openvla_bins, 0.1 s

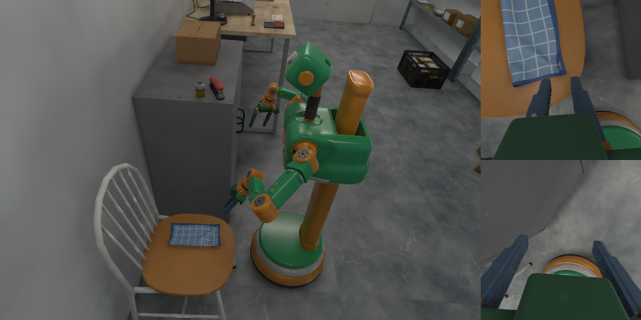R 95 -194 1640, -30 70 65, 86 -11 51, 80. L -60 206 1274, -50 62 60, 9 -65 75, 24. Camera 1592, 4 -74 -67

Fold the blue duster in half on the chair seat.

done
